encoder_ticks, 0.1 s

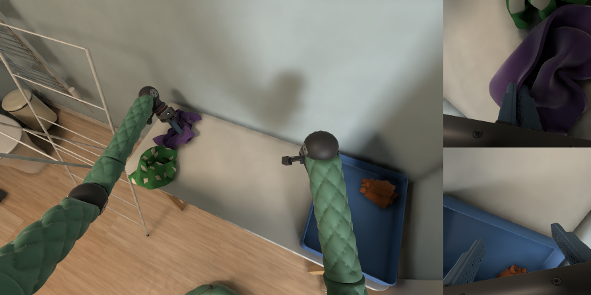R joints 26 14 -28 101 19 -116 82, 750 -129 182, 7 -8 -99, 78 62 0, 95. L joints 29 27 -4 57 64 -105 -22, 797 469 40, -16 -65 -75, 19 72 -67, 5. Torso joints 932. Base. Camera 368 -44 953, 41 27 -87, 43 -90 -8
2343,2202,1733,3197,2262,732,2976,95,2380,2356,2004,2693,2774,858,1800,5,932,0,0,2048

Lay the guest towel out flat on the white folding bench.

2343,2202,1733,3197,2263,733,2976,95,2380,2356,2004,2696,2774,857,1802,0,932,0,0,2048
